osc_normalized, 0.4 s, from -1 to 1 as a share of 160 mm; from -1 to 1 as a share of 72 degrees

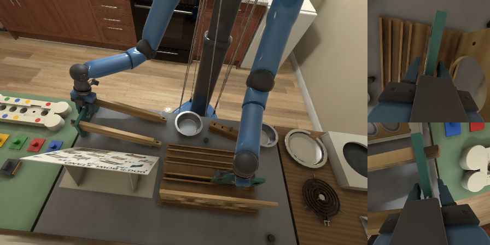R 559 -531 102, 28 -14 -95, 13 -97 18, 46. L 668 258 107, -4 26 -97, 99 17 0, 46. Base. Camera 902 14 833, -51 -7 -86, -27 96 8

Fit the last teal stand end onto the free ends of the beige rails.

[0.000, 0.000, -0.003, 0.001, 0.002, 0.000, 0.92, 0.003, 0.002, -0.002, 0.000, 0.000, 0.000, 0.87, 0.000, 0.000, 0.000]
